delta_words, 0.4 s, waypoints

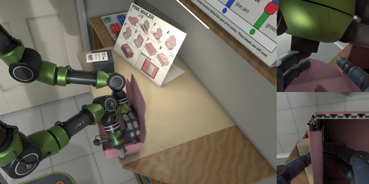R -64 944 599, 13 99 3, -35 2 94, 3, tips 0 -14 142, 12 7 142, -12 5 142. L -8 852 613, 37 23 -90, -9 97 21, 42, tips 0 32 147, 12 -28 147, -12 -28 146. Base. Camera 961, 1 70 71, 100 -1 0

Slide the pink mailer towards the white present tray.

R left 1 down 2 away 1 tipaway 0 close 3t500526487i500486493m500487493 L left 36 up 16 away 76 tipaway 10 ccw 1 tipleft 4 open 18t500510500i500499499m500500499 B500500500
